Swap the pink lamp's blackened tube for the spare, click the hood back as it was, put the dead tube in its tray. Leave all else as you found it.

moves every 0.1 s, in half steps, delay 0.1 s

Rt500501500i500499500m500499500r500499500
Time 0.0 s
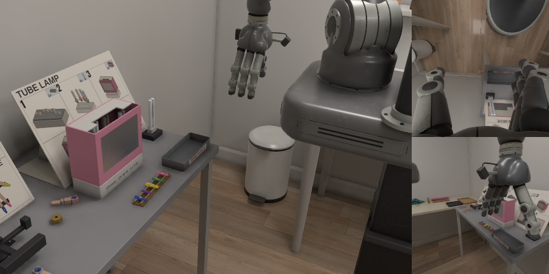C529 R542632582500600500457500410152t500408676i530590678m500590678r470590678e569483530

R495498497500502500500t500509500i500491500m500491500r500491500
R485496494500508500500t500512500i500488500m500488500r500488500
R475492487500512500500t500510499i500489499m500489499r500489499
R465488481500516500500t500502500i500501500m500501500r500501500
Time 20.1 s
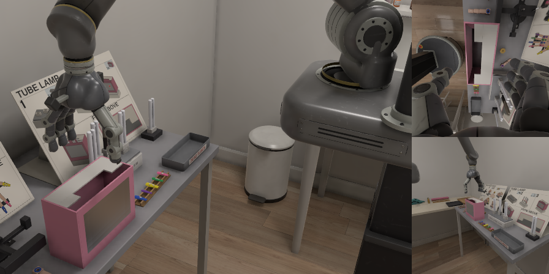C529 R441629468500600500410500544122t500426676i530572678m500571678r470572678e511490467

Rt500487501i500536489m500515500r500541487
Rt500489500i500541482m500515499r500539483
Rt500494500i500531483
Rt500496500r500512490
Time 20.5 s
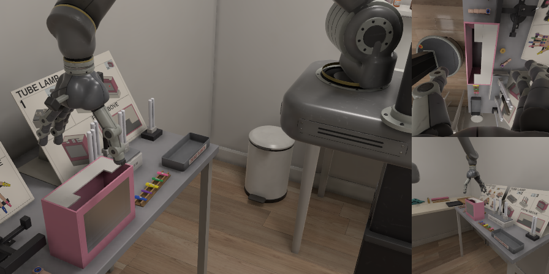C529 R441629468500600500410500544152t500413677i530615665m500589678r470616664e511490467

Rt500495499i500506495r500506495
hold
R502498501t500503499m500495500
R501498505502504501500t500511499m500487500
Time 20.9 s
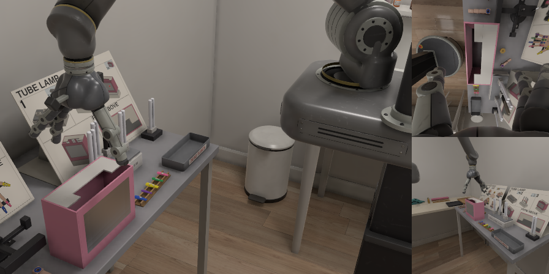C529 R441629468500600500410500544152t500408676i530625657m500591678r470625657e511490467

R501496510502510501500t500511500m500488500
R499494513504516500500t500510500m500489500
R499494518506522501500t500508500m500489500
R499492521505528503500t500507500m500488500
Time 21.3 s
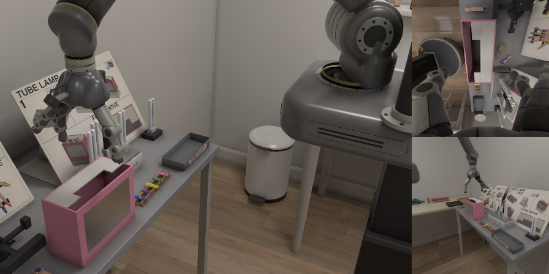C529 R441628470500600502415498553130t500421676i530625657m500575678r470625657e512489465

R499490525506534501500t500506500m500489500
R500488528508536502500t500507499m500488500
R499490525508534502500t500507499m500488500
R499492525508534502500t500508499m500488500
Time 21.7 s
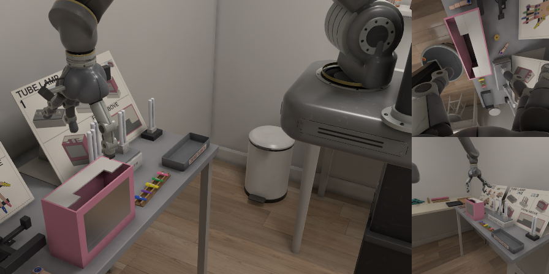C529 R441626476499600507432494573107t500429676i530625657m500560678r470625657e513489462

R499492525508534502500t500509500m500488500
R501492526508534502500t500509500m500488500
R501490526508534502500t500510500m500488500
R499490525508534502500t500510500m500488500
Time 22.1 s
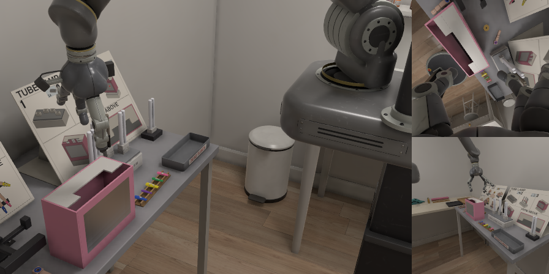C529 R440624482500599513454488588083t500439676i530625657m500545678r470625657e513489458

R498490527508534502500t500510500m500490500
R498490527508534502500t500509500m500495500
R500490528510534503500t500512500m500497500
R500490528509534501500t500512500m500498500
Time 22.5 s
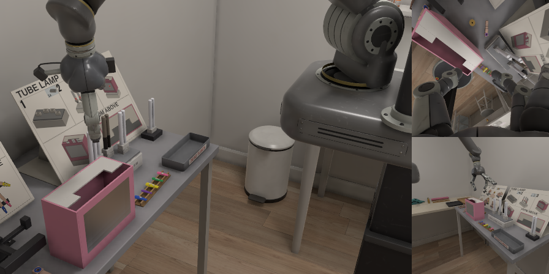C529 R440621488502598519479482596062t500450676i530625657m500535678r470625657e512491454

R498490527509534501500t500512500
R496492526508534502500t500502500i500499501m500495499
R501492526508534502500t500507498i500495504m500485496r500497502
R503492527509532505500t500502500i500499500m500498500r500500499
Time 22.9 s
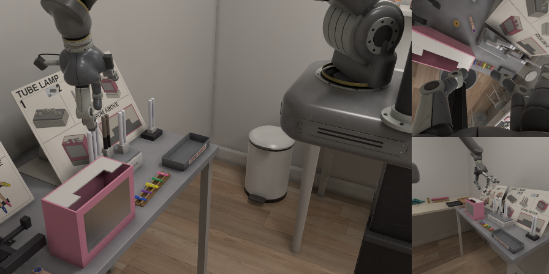C529 R440619494506597524506476597048t500460676i530624657m500531678r470624657e510494451

R500492528510532506500t500509498i500497502m500493498r500499501
R500494528510534506500t500502501i500503497m500508502r500505496
R498498527510532506500i500503498
R498500527510532506500t500499501
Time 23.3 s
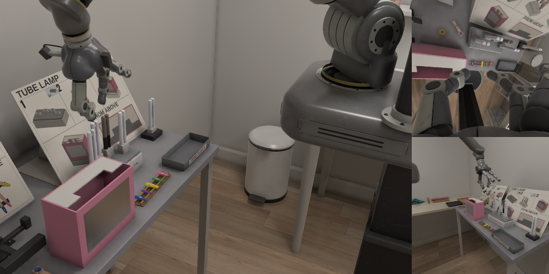C529 R440618501509595528532470590039t500466675i530623658m500528677r470622659e508496448

R498502527511532509500
R498502527511530509500
R499502525513530510500m500501500
R499506525514532511500
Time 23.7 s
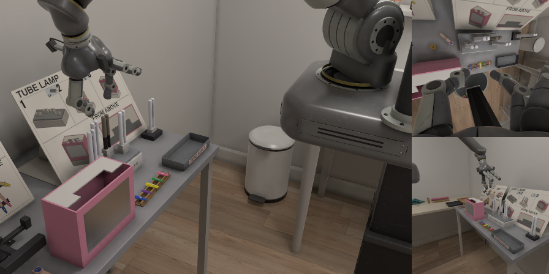C529 R439618507510594534555466576044t500465676i530625657m500532678r470623659e506501444

R497508524514530511500
R496508526514528511500
R496508526516530512500
R496510526515530514500
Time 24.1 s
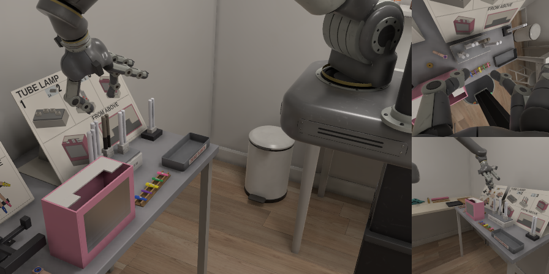C529 R439620513511590541574465557045t500465676i530625657m500533678r470623659e503508439

R496514526515528514500
R495514527516528512500
R496512526516528512500
R495510525515528514500
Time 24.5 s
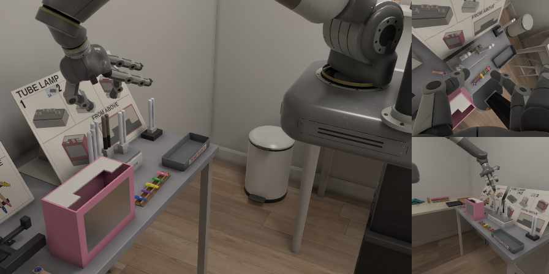C529 R438622519513586549588467534045t500465676i530625657m500533678r470623659e500517435

R496510526515530514500
R496510526516530512500
R496512526516528512500
R496512526516528512500
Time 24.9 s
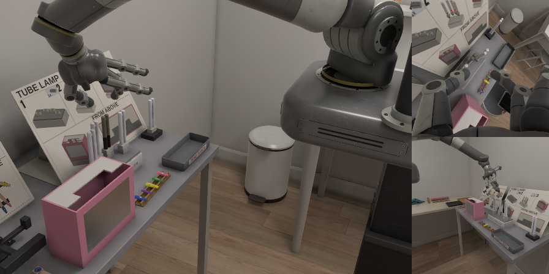C529 R437625525517581555596474508045t500465676i530625657m500533678r470623659e496527432

R498510527516530512500
R497510528515530514500
R494510529515528514500
R495510527516528512500
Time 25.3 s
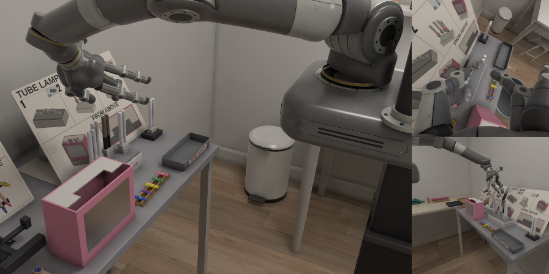C529 R436627531523577560597485483045t500465676i530625657m500533678r470623659e492539433

R496512526516528512500
R496510523513524510500
R496508519509520508500
R497504512506512506500
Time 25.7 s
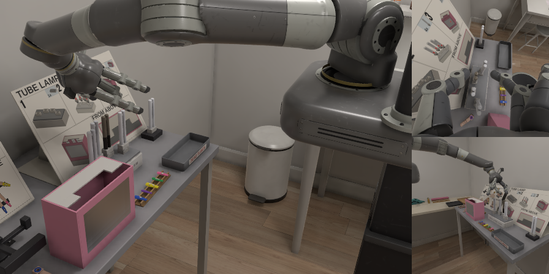C529 R435629536529572563593495462045t500465676i530625657m500533678r470623659e489548436

hold
hold
R501500503502502501500
R500504507505506503500
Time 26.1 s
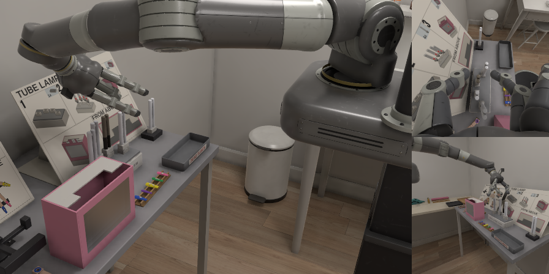C529 R435629537530571563591498459045t500465676i530625657m500533678r470623659e489549437

R499504506503506502500
hold
hold
hold
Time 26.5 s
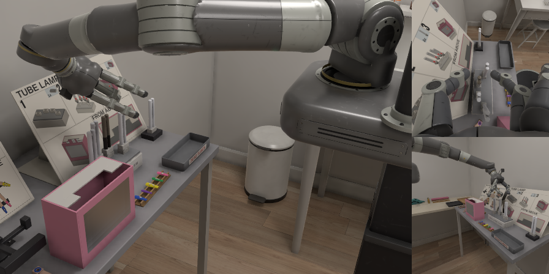C529 R435630538531570564590500456045t500465676i530625657m500533678r470623659e489551438

R500504500t500504500m500496500
R500512500t500505500m500495500
R500520500t500505500m500495500
R498526499t500502500m500499500
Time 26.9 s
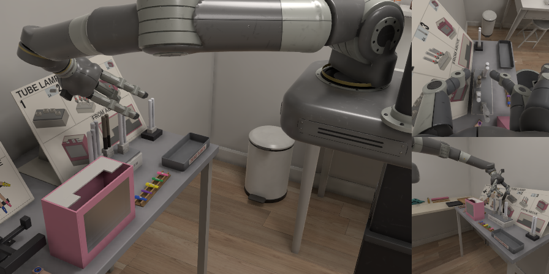C529 R435632538531571564590500456038t500468676i530625657m500529678r470623659e488553438

R498532499t500506499i500498502m500491498r500500499e500524500
R500538500t500503500i500499500m500498500r500502498e500538496
R501540498t500506499i500498501m500492498r500501499e502538497
R501540498t500500501i500501499m500502501r500503497e503528499
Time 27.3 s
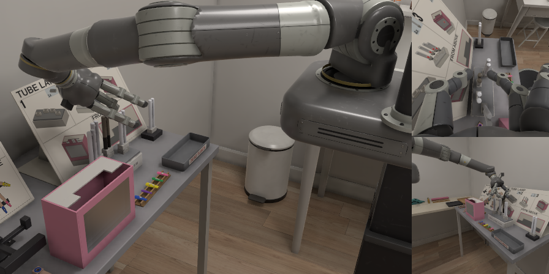C529 R435639538531570564590500456028t500472676i530622659m500524677r470621660e488560438

R500534500i500505496r500505496e500520504
R502530501t500498500i500505496e501516503
R500522500i500503497r500503497e502510501
R501514498e499510502
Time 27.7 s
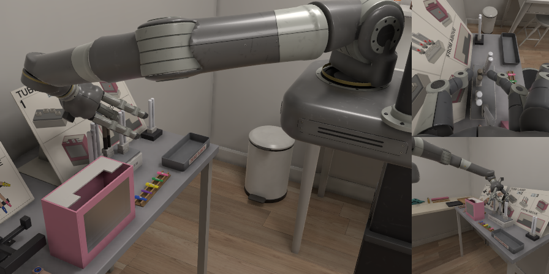C529 R435647538531570564590500456030t500472676i530624657m500525678r470624657e488564439

hold
R500502500i500503497
hold
Ri500504496
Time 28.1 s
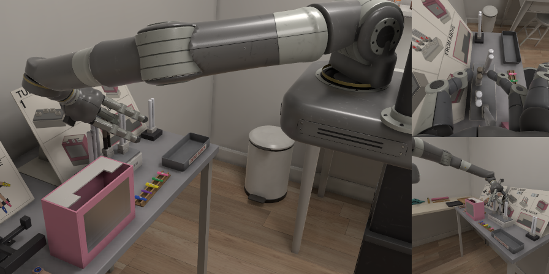C529 R435648537531570564590500456030t500472676i530622660m500525678r470624657e488565439

Rt500503500i500503497m500496500
R498500499t500504500m500495500
R497500498t500504500m500495500
Rt500504500m500495500
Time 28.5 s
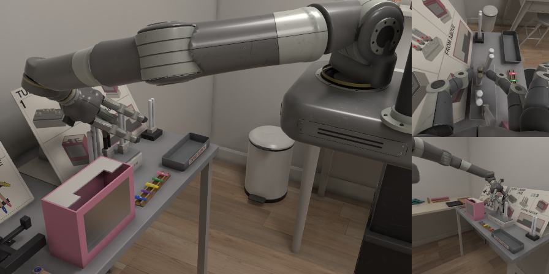C529 R434648537531571564590500456023t500475675i530621660m500521678r470624657e488565439

Rt500504500m500495500
Rt500504500m500495500
Rt500504501m500495500
Rt500504501m500495500
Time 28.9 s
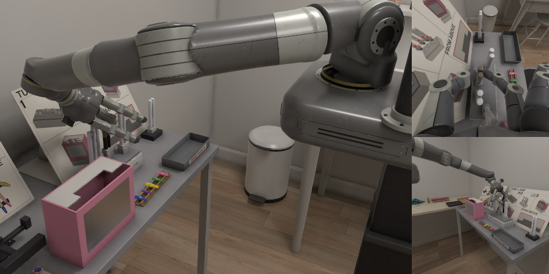C529 R434648537531571564590500456013t500479676i530621660m500515678r470624657e488565439

Rt500505500m500495500
Rt500506500m500499500
Rt500506500
Rt500503498i500503497m500493497r500499501
Rt500508496i500499500m500483493r500494505
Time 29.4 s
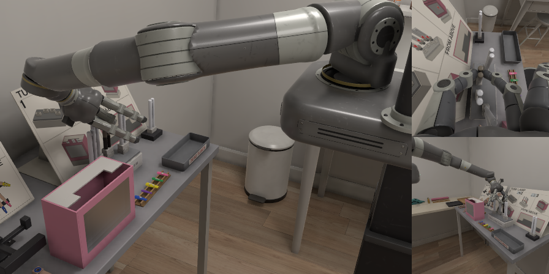C529 R434648537531571564590500456007t500484677i530621660m500514679r470624657e488565439

Rt500509495i500496504m500480491r500493506
Rt500507497i500493505m500486494r500492506
Ri500494505r500492506
Ri500492505r500492506
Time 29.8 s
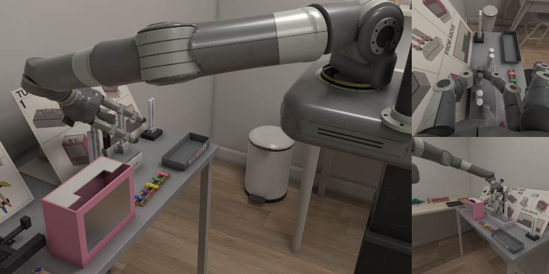C529 R434648537531571564590500456005t500484676i530613666m500512678r470615664e488565439

Ri500492505r500492505
Ri500493504r500492505
Rt500508497i500493504r500492505
R497498501i500493504m500486494r500492505
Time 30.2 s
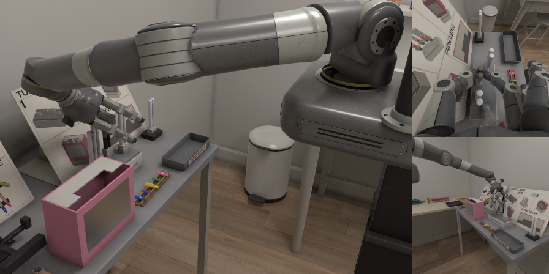C529 R434648537531571564590500456005t500484676i530604672m500512678r470605671e488565439

R497496501i500494503r500492504
R499494502t500509496i500496502m500484493
R500492500t500511495i500497501m500482492r500496502
Ri500497501m500481491r500497501
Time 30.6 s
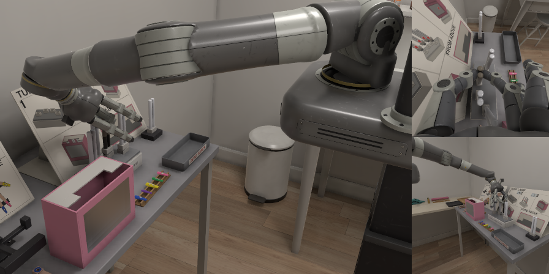C529 R434647537531571564590500456004t500484675i530598675m500512678r470597675e488564439

R500498500i500497501r500497501
R500496500
R502494501t500511495m500480491
R502492501
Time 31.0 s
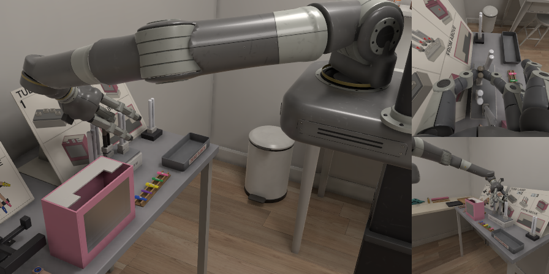C529 R434646537531571564590500456004t500485675i530595676m500512678r470594676e488564439

R500492500
R499494497
R499494497t500512495m500479490
R500492500t500513495m500478490
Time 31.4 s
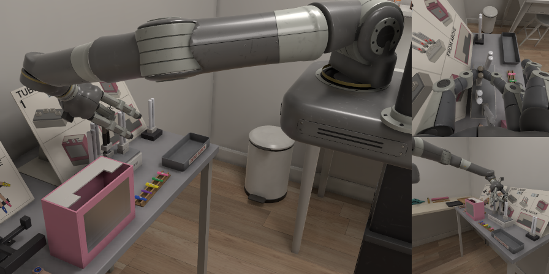C529 R434645537531570564590500456004t500485675i530595676m500511678r470594676e488563439

R499492502
R500490500t500513494m500478489
R500488500
R500486500
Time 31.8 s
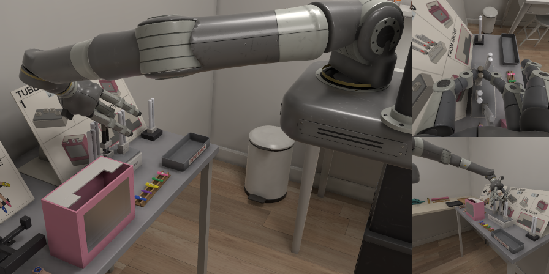C529 R434643537531571564590500456003t500485675i530595676m500511678r470594676e488561438

R500486500
R500486500
R502486501
R502490501
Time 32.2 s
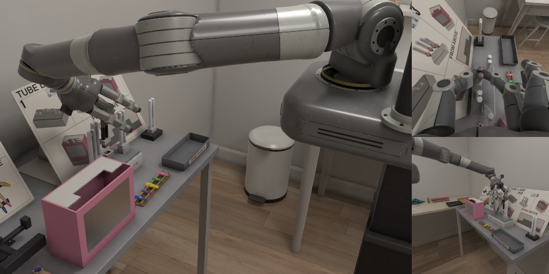C529 R434640537531571564590500456003t500485675i530595676m500511678r470594676e488560438

hold
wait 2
R504492498
R510482494
R520474491499500502500
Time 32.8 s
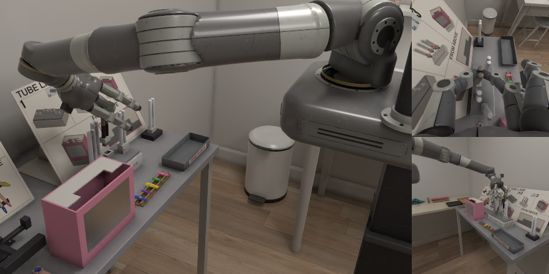C529 R435638537531571564590500456003t500485675i530595676m500511678r470594676e489558436

R530472488
R542474481497500501500
R552476475
R561482471497502501500
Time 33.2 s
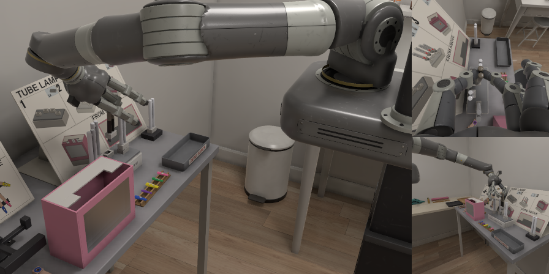C529 R442632533530572563590500456003t500485675i530595676m500511678r470594676e493550427

R563488472496502502500e530488446
R560492482493500503500e527490455
R555496491489500503500
R548504505484500507500
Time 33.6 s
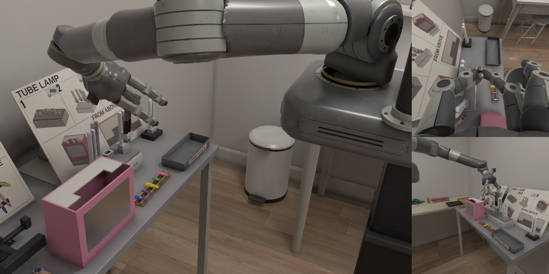C529 R456630528528575560590501456003t500485675i530595676m500511678r470594676e499545418

R542512520480502509500
R537518531475502511500
R533520538471500513500
R533522543470500515500
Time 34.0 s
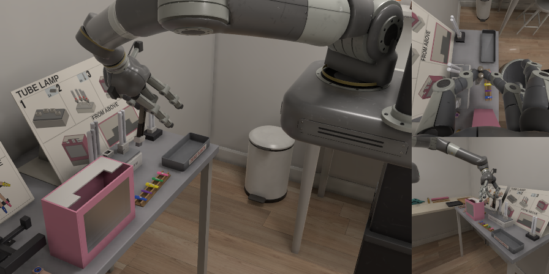C529 R465633533522586546590500456003t500485675i530595676m500511678r470594676e497530428

R533522545470500515500
R533522545470500515500e493420626
R533520543470500515500e500426633
R535520542470500515500
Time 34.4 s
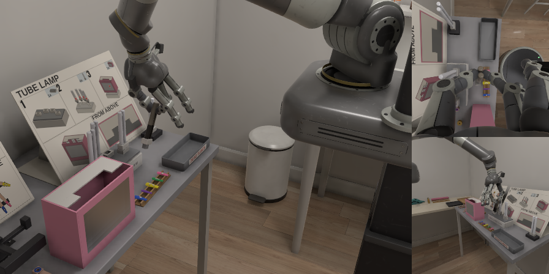C529 R472639542512596525590500456003t500485675i530595676m500511678r470594676e495514454

R534522541470500515500
R533524543470500515500
R533524543470500515500
R533522543470500515500
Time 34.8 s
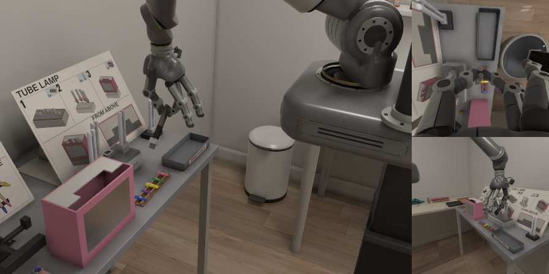C529 R479645551502600503590500456003t500485675i530595676m500511678r470594676e497508482

R534522544470500515500m500477489
R534526544472500516500
R535528542470500515500
R534528541470500515500
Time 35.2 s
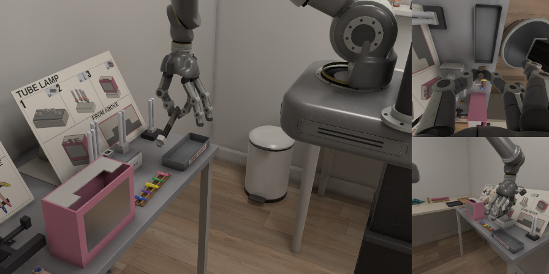C529 R486650560491598481590500456003t500485675i530595676m500511678r470594676e503512509

R534528541471502513500
R534532541474502512500
R530540539476500513500
R526550534478500513500
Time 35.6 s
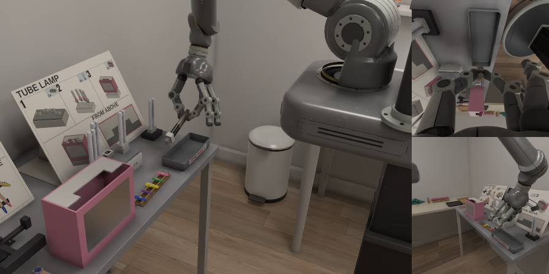C529 R493657569481590461590500456003t500485675i530595676m500511678r470594676e511524531

R524556530482500510500
R519552523486500508500
R513544517490500506500
R509534512493502503500
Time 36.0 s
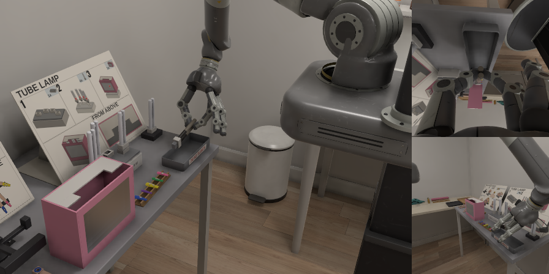C529 R498668575476583449590500456003t500485675i530595676m500511678r470594676e518540544

R507524509496502502500
R504512505
hold
hold
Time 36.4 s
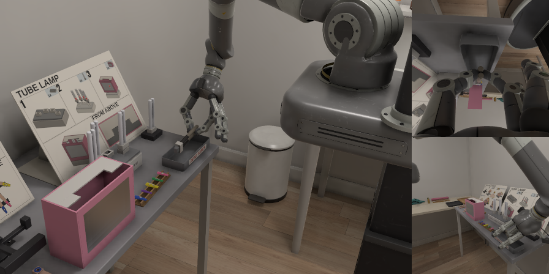C529 R499673577474581447590500456003t500485675i530595676m500511678r470594676e520544546

hold
R498502499
R498506499
R499510497
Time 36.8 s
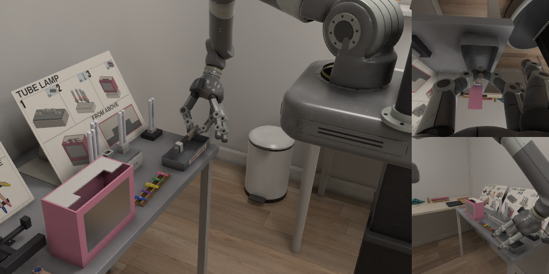C529 R499673577474581447590500456003t500485675i530595676m500511678r470594676e520545546

R499510497
R500510500
R500510500
R500510500
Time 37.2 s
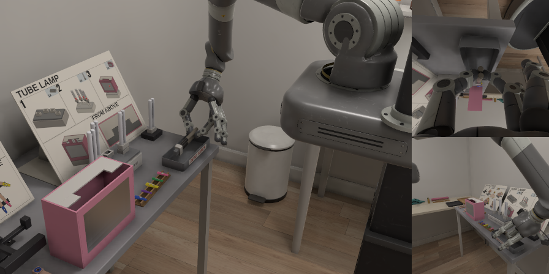C529 R498675576474581447590500456003t500485675i530595676m500511678r470594676e520547546

R498508499
R498508499
R498510499
R501510498
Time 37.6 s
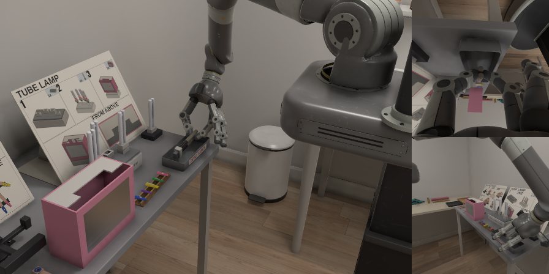C529 R498678576474581447590500456003t500485675i530595676m500511678r470594676e520548546

R501510498
R501508498
R498508499
R498508499
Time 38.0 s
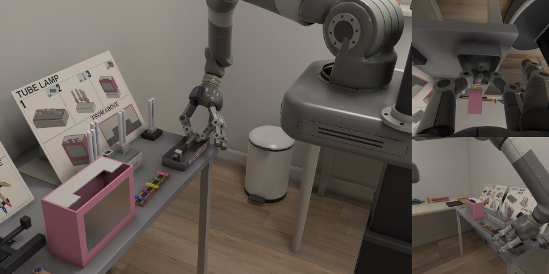C529 R498680576474581447590500456003t500485675i530595676m500511678r470594676e520550547

R500506500
R501506498
R501506498
R501506498
